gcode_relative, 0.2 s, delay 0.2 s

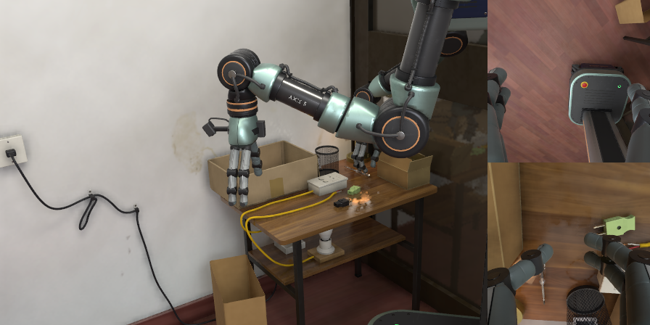R 263 -523 72, 0 0 -100, 59 81 0, 33, tips 0 -26 146, 12 25 147, -12 25 147. L 432 237 326, 0 0 -100, 0 -100 0, 126, tips 0 75 145, 12 -74 147, -12 -74 147. Camera 101 1259 781, 29 -89 -36, -96 -28 -8

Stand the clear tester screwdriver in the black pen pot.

T1 G91 G1 X10.4 Y-22.5 Z0.7 A-0.1 B-0.4 C1.4 S41.1
